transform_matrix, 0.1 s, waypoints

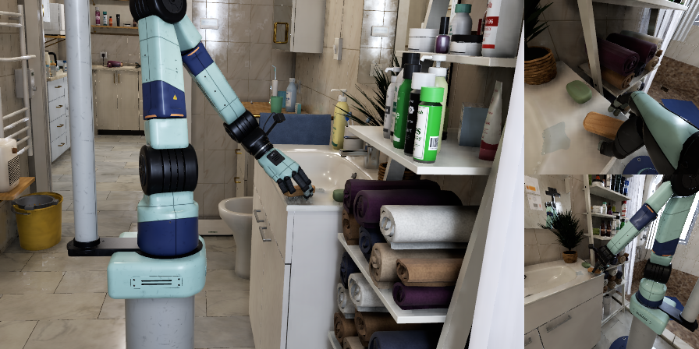R 363 157 75, 46 24 -85, 47 -89 0, 57, tips 15 11 124, 24 83 125, 7 83 125, -10 40 65, -21 39 59. Camera 84 -1227 472, 12 96 -25, 99 -12 4
matrix: 0.756 0.465 0.461 0.363 0.398 -0.885 0.241 0.157 0.520 0.001 -0.854 0.075; gripper: 0.057; thumb: 0.015 0.011 0.124; index: 0.024 0.083 0.125; middle: 0.007 0.083 0.125; ring: -0.010 0.040 0.065; little: -0.021 0.039 0.059

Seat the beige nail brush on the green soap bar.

matrix: 0.756 0.466 0.459 0.363 0.397 -0.885 0.244 0.158 0.520 -0.002 -0.854 0.074; gripper: 0.058; thumb: 0.015 0.010 0.124; index: 0.023 0.083 0.125; ring: -0.010 0.040 0.066; little: -0.021 0.039 0.060
